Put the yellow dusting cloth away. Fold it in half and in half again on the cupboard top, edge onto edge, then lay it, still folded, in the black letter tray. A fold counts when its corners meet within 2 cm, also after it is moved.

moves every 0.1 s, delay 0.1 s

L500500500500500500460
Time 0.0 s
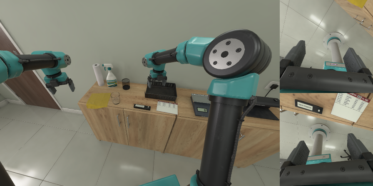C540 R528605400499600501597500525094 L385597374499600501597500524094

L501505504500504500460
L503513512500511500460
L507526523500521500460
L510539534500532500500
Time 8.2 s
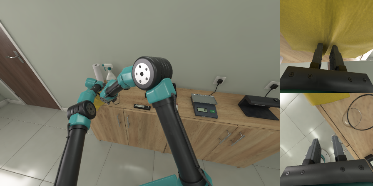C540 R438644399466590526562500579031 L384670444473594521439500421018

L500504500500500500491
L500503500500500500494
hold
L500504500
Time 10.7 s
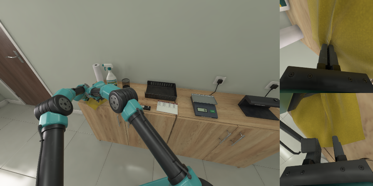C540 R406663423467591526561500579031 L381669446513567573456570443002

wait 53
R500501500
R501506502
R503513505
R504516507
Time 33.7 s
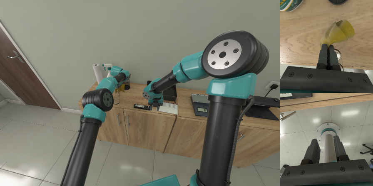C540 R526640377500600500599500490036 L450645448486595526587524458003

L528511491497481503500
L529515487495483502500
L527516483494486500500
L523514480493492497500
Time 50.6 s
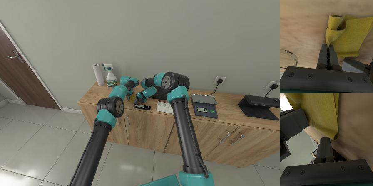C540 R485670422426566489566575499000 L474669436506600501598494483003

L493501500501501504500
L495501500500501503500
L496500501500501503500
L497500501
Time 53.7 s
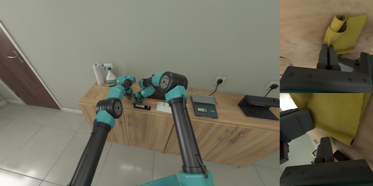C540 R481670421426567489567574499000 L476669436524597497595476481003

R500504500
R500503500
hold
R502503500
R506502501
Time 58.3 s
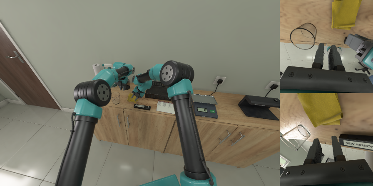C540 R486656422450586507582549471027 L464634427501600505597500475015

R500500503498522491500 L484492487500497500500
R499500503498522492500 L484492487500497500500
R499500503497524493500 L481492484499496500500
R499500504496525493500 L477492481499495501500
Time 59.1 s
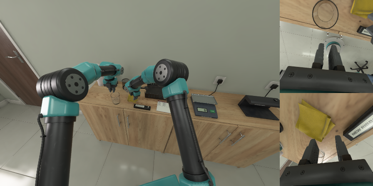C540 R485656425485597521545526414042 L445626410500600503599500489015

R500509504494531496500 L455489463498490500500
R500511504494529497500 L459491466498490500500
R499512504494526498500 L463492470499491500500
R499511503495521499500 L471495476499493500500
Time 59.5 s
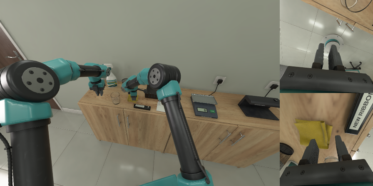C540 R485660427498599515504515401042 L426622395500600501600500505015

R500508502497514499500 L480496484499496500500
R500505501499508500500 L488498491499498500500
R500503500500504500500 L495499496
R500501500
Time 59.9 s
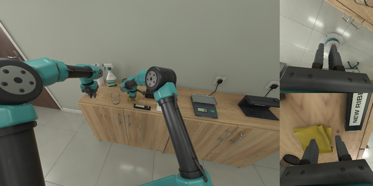C540 R484663428501599511485511402042 L418621389500600500599500510015

L500500500
hold
R500503501
R501510503
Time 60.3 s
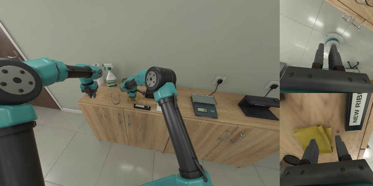C540 R484663428502599511484511402042 L418621388500600500599500510015

R501515503
R501516502
R500514501500499500500
R500510500
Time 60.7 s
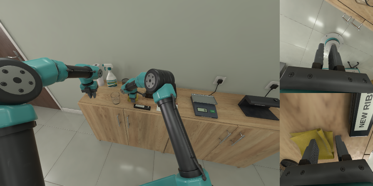C540 R485669429502599511484511402042 L418621388500600500599500510015

R500504500500500500491
R500501500501500500500
R499500500502500500482
R499500500503500500500
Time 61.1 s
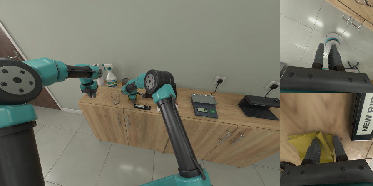C540 R485671429502599511485512402034 L418621388500600500599500510015

R500500500503500500490
R500500500503500499500
R500500500502500499500
hold
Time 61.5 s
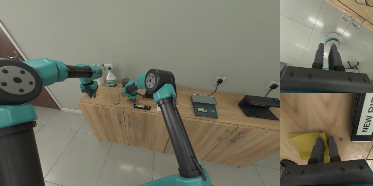C540 R484671429503599516485516402015 L418621388500600500599500510015

R501500500
hold
hold
hold
R500500500494500501500
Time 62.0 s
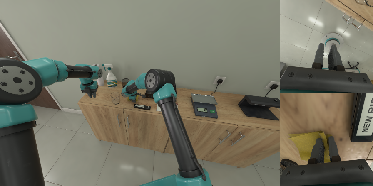C540 R485671429503599517485517403015 L418621388500600500599500510015

R500499499488501502511
R498498498488501502500
R496497496490500502515
R495500495
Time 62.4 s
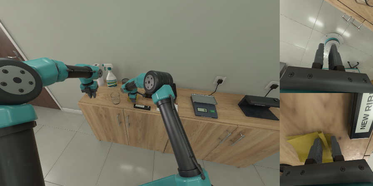C540 R484671429501600504484504401026 L418621388500600500599500510015

R495502496500500500500
R497503498504500499500
R499502500505500499500
hold
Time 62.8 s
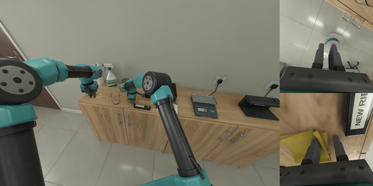C540 R483671427500600502485502401034 L418621388500600500599500510015

R500500500501500500500
hold
hold
R500502500
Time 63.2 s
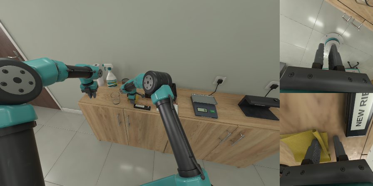C540 R482672427501600505484505401034 L418621388500600500599500510015

R500504501501500500500
R501506501
R501505500
hold
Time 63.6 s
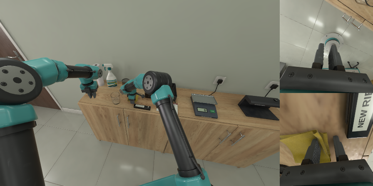C540 R483673427501600506484506401034 L418621388500600500599500510015

hold
R500505500500500500494
R500504501
R500504500500500500492
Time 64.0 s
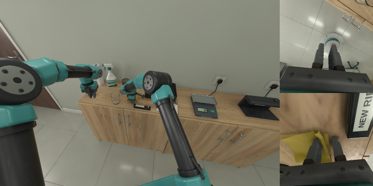C540 R483673428501600507485507401028 L418621388500600500599500510015

R500504500501500500500
R501504500501500500490
R500504501501500499490
R500505501501500499495
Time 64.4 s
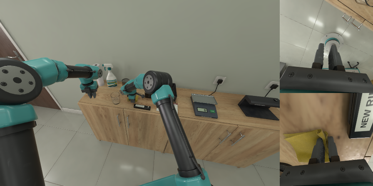C540 R483672428501600509485509402013 L418621388500600500599500510015

R501505500502500500500
R501505500
R500505501501500500500
hold
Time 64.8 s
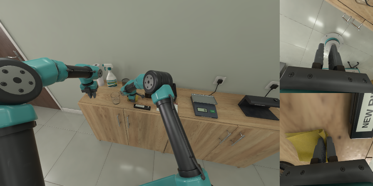C540 R483672429501599512485512402008 L418621388500600500599500510015

R501504500
hold
hold
R500504500
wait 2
R500502500
R500504500
R500504500
R500502499
hold
R500501500
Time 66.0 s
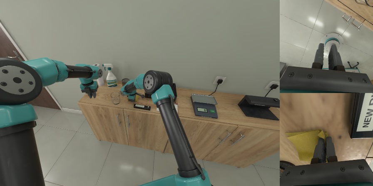C540 R483672429502599512485512402006 L418621388500600500599500510015

hold
hold
R500500500500500500508
hold
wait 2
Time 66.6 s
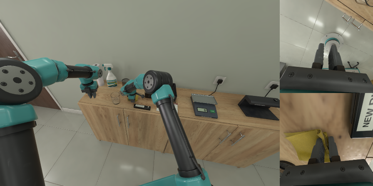C540 R482672429502599512485512402014 L418621388500600500599500510015

hold
R500500500500500500493
R500500500500500500493
R500500500500500500494
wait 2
R500500500500500500495
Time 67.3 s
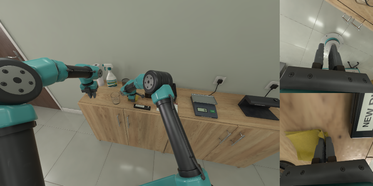C540 R482672429502599512485512402004 L418621388500600500599500510015

hold
hold
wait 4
R501496500
R501491501
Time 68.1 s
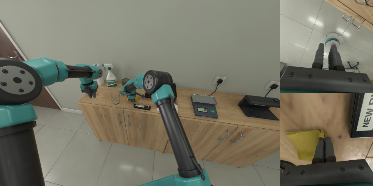C540 R483672429502599512485512402003 L418621388500600500599500510015

R500485501
R500483502
R500488502
hold
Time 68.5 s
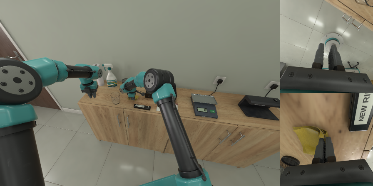C540 R483666430501599512485512402003 L418621388500600500599500510015

R500500500
hold
R500498500
R501490503501500499500
R503480506502499499500
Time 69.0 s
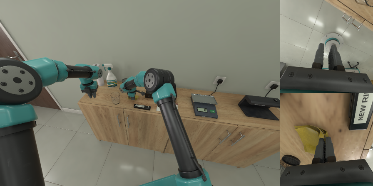C540 R483665430502599512485512402003 L418621388500600500599500510015

R505471508503499499500
R507466509504498499500
R509465510504495500500
R512467511503492500500
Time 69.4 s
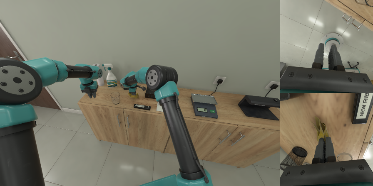C540 R485652433503598517488517402003 L418621388500600500599500510015

R512474509502491500500
R509480507502492500500
R505490504501495500500
hold
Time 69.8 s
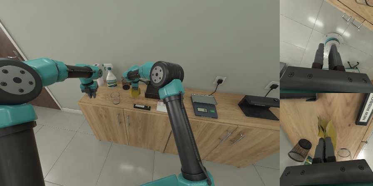C540 R490641437500598521499521402003 L418621388500600500599500510015

hold
hold
hold
hold
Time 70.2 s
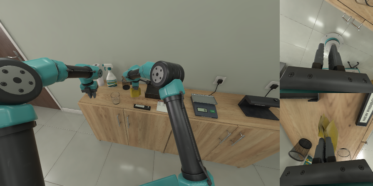C540 R490641437500598521500521402003 L418621388500600500599500510015

hold
hold
hold
hold
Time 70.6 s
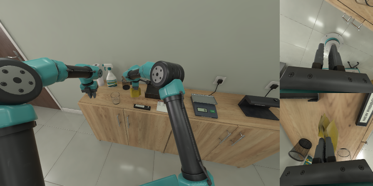C540 R490641437500598521500521402003 L418621388500600500599500510015

hold
hold
hold
hold
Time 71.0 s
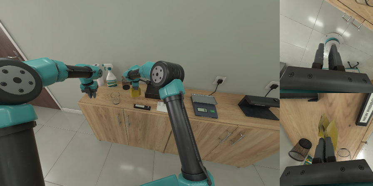C540 R490641437500598521500521402003 L418621388500600500599500510015

hold
hold
hold
hold
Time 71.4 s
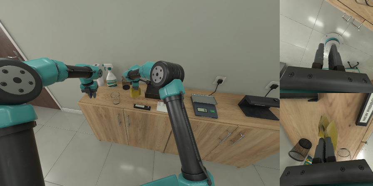C540 R490641437500598521500521402003 L418621388500600500599500510015

hold
hold
hold
hold
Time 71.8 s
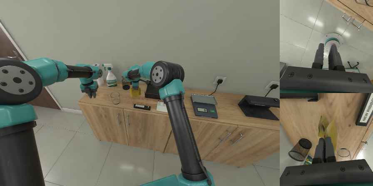C540 R490641437500598521500521402003 L418621388500600500599500510015

hold
hold
R507486505502493499500
R516471511503485499500
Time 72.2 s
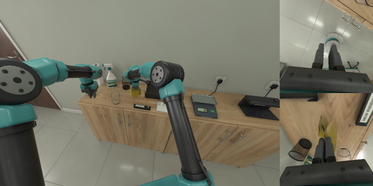C540 R490641437500598521502521402003 L418621388500600500599500510015

R524465516504479500500
R529469520505473500500
R532481522506470501500
R531494522505469502500
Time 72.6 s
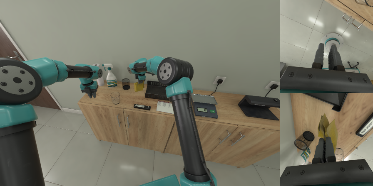C540 R501627445492596527535528410003 L418621388500600500599500510015

R530501521504468503500
R530501521503468503500
R529501520503468503500
R527502519503469503500
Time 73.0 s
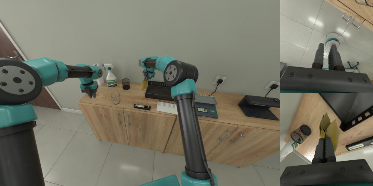C540 R513627453477594525566534433003 L418621388500600500599500510015

R527503517502471504500
R523508513501476504500
R517516508501482504500
R512526505501487503500
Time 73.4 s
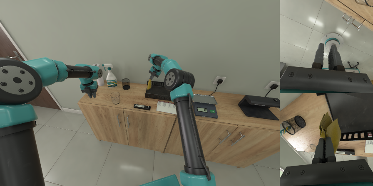C540 R524628461463592516585540467003 L418621388500600500599500510015

R510532504500490502500
R508530503500492502500
R505523502500495502500
R503512501
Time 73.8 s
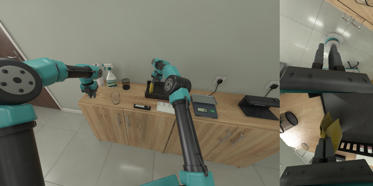C540 R529642463457590509588544482003 L418621388500600500599500510015

R501505501500499500500
hold
hold
hold
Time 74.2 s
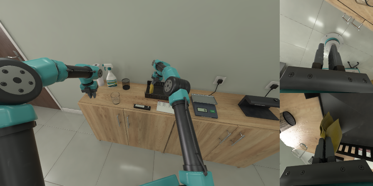C540 R529644463457590509588544483003 L418621388500600500599500510015

hold
hold
hold
R506506498
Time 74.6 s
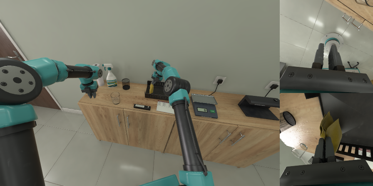C540 R529644463457590509588544483003 L418621388500600500599500510015

R512511497
R519513496499500499500
R524512495499500498500
R529512495499500497500
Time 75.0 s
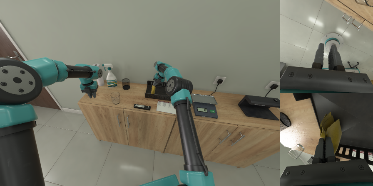C540 R535648462458590508589543483003 L418621388500600500599500510015

R530512494499500496500
R530515494499500494500
R529517494499500493500
R526519495498500492500
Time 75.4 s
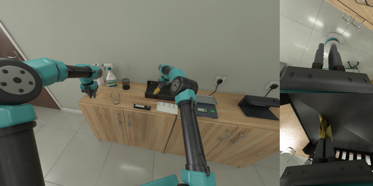C540 R547654460463593507591538482003 L418621388500600500599500510015

R524520495498500491500
R520521496498499492500
R518520497499499493500
R514519497499500495500
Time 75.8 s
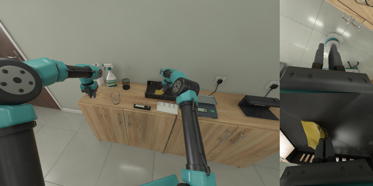C540 R558663458475597504595525482003 L418621388500600500599500510015

R511516497500500496500
R506510499500500498500
hold
hold
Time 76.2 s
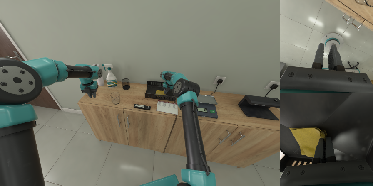C540 R562669457480598504596521481003 L418621388500600500599500510015

hold
R501499499500500500511
R503498499500500500517
R504498499
